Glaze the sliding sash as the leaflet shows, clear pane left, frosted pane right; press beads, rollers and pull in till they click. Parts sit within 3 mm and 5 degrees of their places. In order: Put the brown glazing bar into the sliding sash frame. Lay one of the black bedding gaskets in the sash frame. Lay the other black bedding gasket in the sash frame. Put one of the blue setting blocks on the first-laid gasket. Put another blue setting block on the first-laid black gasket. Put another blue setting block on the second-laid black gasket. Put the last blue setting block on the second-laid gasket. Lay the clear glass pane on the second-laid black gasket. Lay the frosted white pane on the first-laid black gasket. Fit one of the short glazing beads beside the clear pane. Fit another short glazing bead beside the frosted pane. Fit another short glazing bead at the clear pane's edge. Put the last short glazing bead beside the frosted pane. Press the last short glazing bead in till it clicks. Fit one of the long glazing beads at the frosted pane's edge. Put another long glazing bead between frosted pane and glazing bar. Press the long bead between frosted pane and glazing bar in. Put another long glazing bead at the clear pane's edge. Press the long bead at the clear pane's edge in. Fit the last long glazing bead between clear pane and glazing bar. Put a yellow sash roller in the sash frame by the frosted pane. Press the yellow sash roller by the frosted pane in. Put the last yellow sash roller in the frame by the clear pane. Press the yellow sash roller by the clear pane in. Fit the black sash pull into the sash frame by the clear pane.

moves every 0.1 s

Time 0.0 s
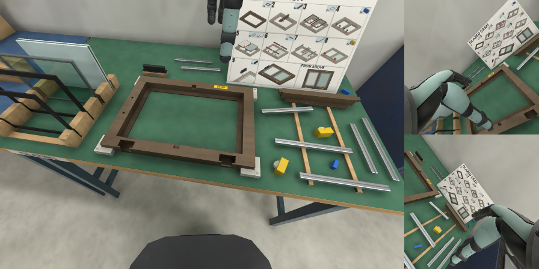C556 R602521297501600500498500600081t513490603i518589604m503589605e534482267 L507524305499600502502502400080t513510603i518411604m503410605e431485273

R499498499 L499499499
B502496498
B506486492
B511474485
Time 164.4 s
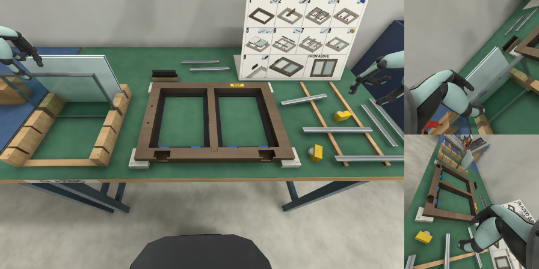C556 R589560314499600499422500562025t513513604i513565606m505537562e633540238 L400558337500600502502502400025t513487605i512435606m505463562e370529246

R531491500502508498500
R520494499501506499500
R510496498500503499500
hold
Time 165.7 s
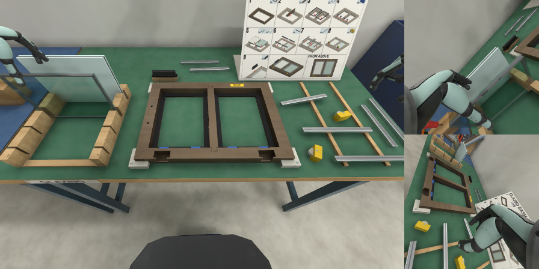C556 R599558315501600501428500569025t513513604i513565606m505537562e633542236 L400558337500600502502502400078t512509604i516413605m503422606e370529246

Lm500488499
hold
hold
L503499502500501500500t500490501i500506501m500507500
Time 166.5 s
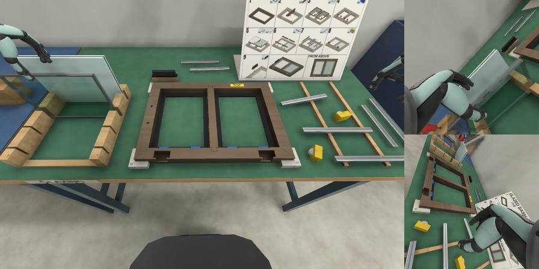C556 R599558315501600501428500569025t513513604i513565606m505537562e633542235 L402558338500600502501502400054t513493604i518426605m503425605e370530248

Lt500494500i500511500m500512500
Lt500494500i500506500m500507500
Lt500496500i500505500m500505500
Lt500499500i500501500m500501500
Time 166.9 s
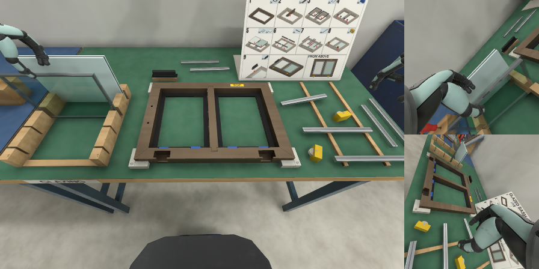C556 R599558315501600501428500569025t513513604i513565606m505537562e633542236 L402558338500600502501502400037t513485604i518435606m503435605e370530248

Lt501493499i500505499m500502499
Lt500499500i500502500m500502500
L501503499500501501500t500495499i500505499
L503510499t500502500i500500501
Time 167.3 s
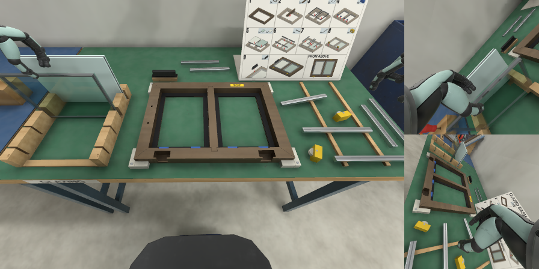C556 R599558315501600501428500569025t513513604i513565606m505537562e633542236 L402560338499600502500502400031t513482604i518439605m503437605e370530248

L503513500499500501500i500499500
L501513500499500502500t500502500i500499500
L500510499500500501500t500497501i500506500m500505500
L500504499501500499500i500505500
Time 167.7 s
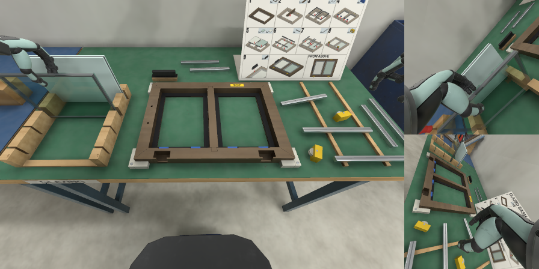C556 R599558315501600501428500569025t513513604i513565606m505537562e633542235 L403565338497600501500501400029t513482604i518441605m503439605e370532249

L499499499500500498500t500496500i500505500m500505500
Lt500495500i500505500m500505500
Lt500495500i500505500m500505500
Li500505500m500505500
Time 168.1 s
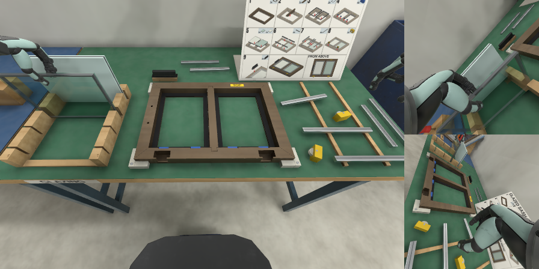C556 R599558315501600501428500569025t513513604i513565606m505537562e633542236 L403565338499600501500501400018t513477605i517446605m504446605e370532249

Lt500496500i500505500m500505500
Lt500495500i500505500m500505500
Lt500495500i500501500m500505500
Lt500499500i500499500m500505500
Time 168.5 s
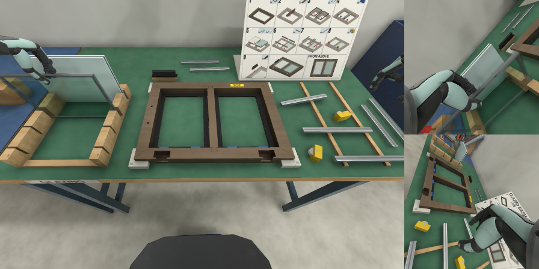C556 R599558315501600501428500569025t513513604i513565606m505537562e633542236 L403565338499600501500501400011t513474605i518450606m504450606e370532249

Lt500495498i500505498m500502499
Lt501487496i500510497m500504498
Lt502480492i499513495m500505496
Lm500506497
Lt502480493i499512496
L500497498t502481493i500513495m501507497
L500494498
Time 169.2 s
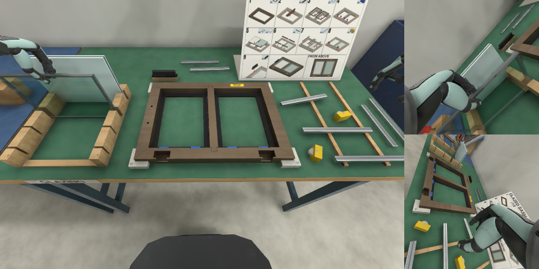C556 R599558315501600501428500569025t513513604i513565606m505537562e633542235 L403565338499600501500501400009t513472604i517451605m503450605e370532249

L500489499
L500484498
L500478497
L501470498501501500500
